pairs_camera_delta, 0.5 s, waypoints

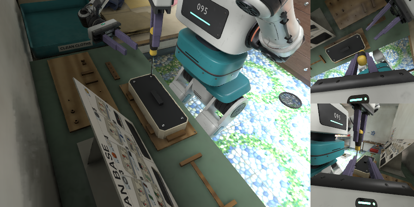R -98 -208 768, 73 59 -35, -67 51 -54, 44. L -2 -217 697, -8 67 74, -20 -73 65, 29. Base. Camera 583, 9 -67 -74

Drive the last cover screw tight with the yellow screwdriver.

R: position x=+0 y=+0 z=+0 grip=-1 | L: position x=+0 y=+3 z=+3 rotation rx=-0.4 ry=+2.4 rz=+2.8 grip=-28
